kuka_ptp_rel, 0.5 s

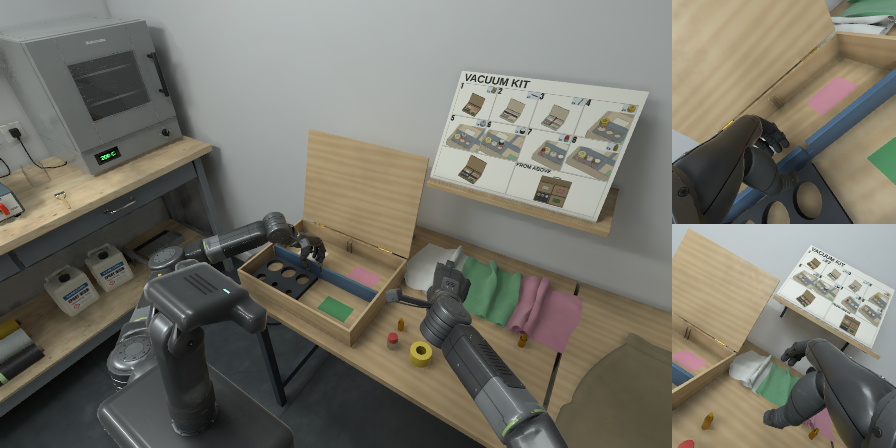R joints 143 56 -124 117 -125 38 -101, 577 -176 239, 42 27 -86, 88 12 47, 79, tips 14 0 124, 24 93 125, 6 93 125, -10 40 66, -21 39 60. L joints 90 50 -75 86 69 -64 32, 635 260 61, -3 -7 -100, -99 13 2, 36, tips 15 -21 124, 21 -73 125, 4 -72 125, -13 -73 122, -28 -75 109. Torso joints 182. Base. Camera -26 -366 903, 63 49 -60, 58 -81 -6

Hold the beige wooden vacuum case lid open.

R: GRIP(78.6)
L: PTP_REL {A1 4.11, A2 -0.83, A3 2.08, A4 -0.63, A5 1.79, A6 -5.21, A7 -0.83}
L: GRIP(36.3)
